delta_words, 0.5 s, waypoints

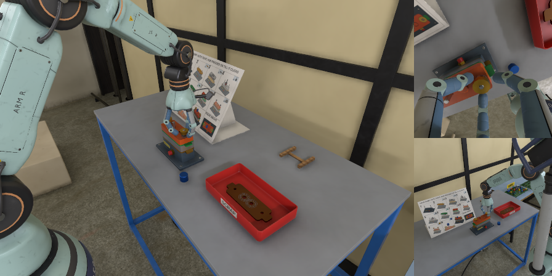R -93 441 750, 0 100 -1, -38 -1 -93, 38, tips 0 -27 147, 24 14 147, -24 13 146. Base. Camera 568, -2 53 85, 100 4 0

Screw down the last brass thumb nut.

R right 0 ccw 57t500500500i500500500m500500500 B500500500
